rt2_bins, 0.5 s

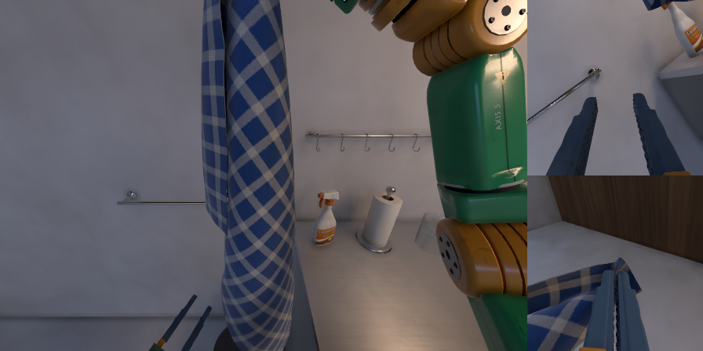R 379 2 1721, 18 77 61, 24 -63 74, 2. L 416 167 1034, 90 -41 14, -29 -81 -50, 37. Head 0 25. Camera 146 1 1536, 91 0 -42, 0 -100 0

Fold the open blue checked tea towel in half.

0 128 128 128 128 128 128 255 57 121 149 81 98 82 137 128 128
